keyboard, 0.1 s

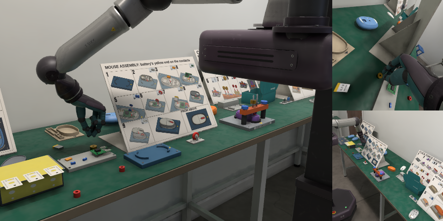R -232 324 919, 1 100 0, 73 -1 68, 0, tips 15 40 124, 24 53 126, 6 50 125, -10 40 66, -21 39 59. Base. Camera 1187, 0 27 96, 100 -1 0

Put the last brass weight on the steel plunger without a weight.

> a2 f4 w4 z26 thumb 0 -10 0 index 0 8 0 middle 0 5 -1
